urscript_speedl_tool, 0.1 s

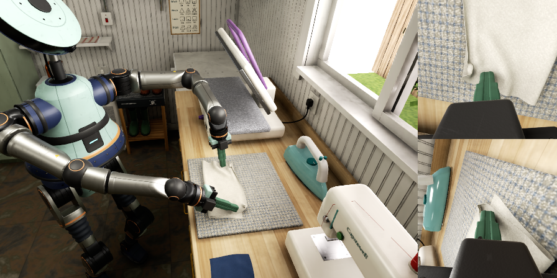R 92 732 624, 83 53 15, -47 82 -34, 0. L 63 735 857, 13 99 -2, -93 11 -36, 0. Camera 1662, 1 58 81, 100 -1 0

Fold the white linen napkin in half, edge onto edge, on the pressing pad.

speedl(in_tool([0.018, 0.042, -0.038, 0.00, 0.00, 0.00]), a=5) # right
rq_move(254) # right
speedl(in_tool([0.000, 0.000, 0.000, 0.00, 0.00, 0.00]), a=5) # left
rq_move(255) # left
